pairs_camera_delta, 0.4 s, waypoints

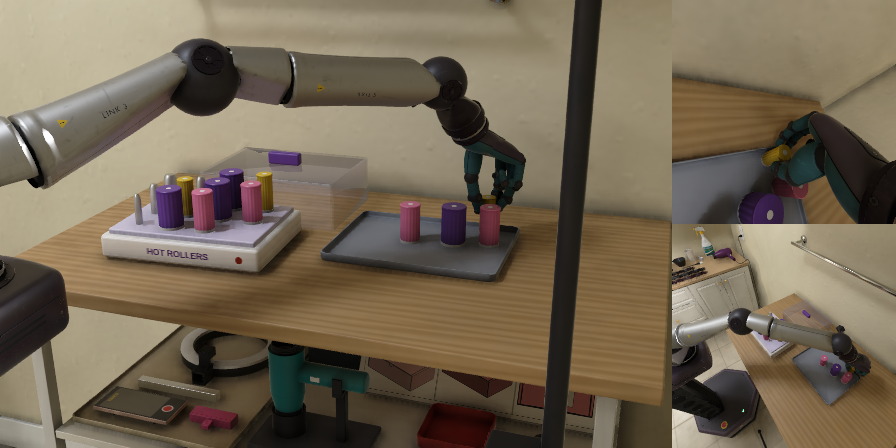R 245 -34 1359, 2 94 34, 86 -18 47, 21, tips 15 28 125, 24 64 125, 7 63 126, -10 40 66, -21 39 59. Base. Camera 488, -2 -94 -34

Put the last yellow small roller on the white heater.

position x=+0 y=+0 z=+0 grip=-17 thumb thumb_x=+1 thumb_y=+12 thumb_z=-3 index index_x=-1 index_y=-3 index_z=-1 middle middle_x=+0 middle_y=-6 middle_z=-2 ring ring_x=+0 ring_y=+0 ring_z=-3 little little_x=+0 little_y=+0 little_z=-3 | base forward=+0 left=+0 turn_left=+0.0
